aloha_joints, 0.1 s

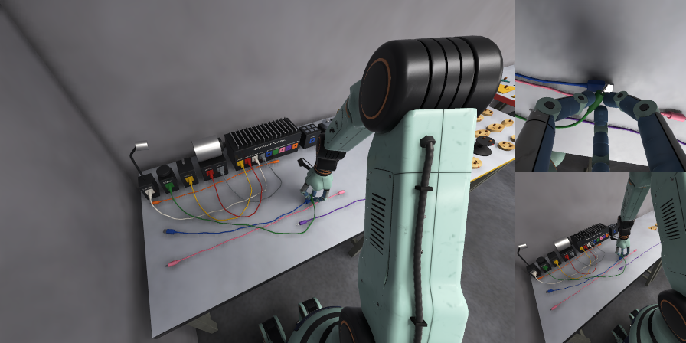R joints 24 25 115 7 32 73, 380 -180 43, 0 0 -100, -22 -98 0, 11, tips 0 -16 147, 10 7 147, -10 7 147. Torso joints 255. Base. Camera 47 181 681, 62 -24 -75, -37 -93 0
[0.421, 0.443, 2.011, 0.124, 0.556, 1.268, 0.08, 0.000, -0.016, 0.147, 0.010, 0.007, 0.147, -0.010, 0.007, 0.147, 0.255, 0.000, 0.000, 0.000]

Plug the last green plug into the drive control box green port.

[0.411, 0.463, 1.995, 0.122, 0.551, 1.262, 0.00, 0.000, -0.010, 0.144, 0.010, 0.004, 0.147, -0.009, 0.004, 0.146, 0.255, 0.000, 0.000, 0.000]
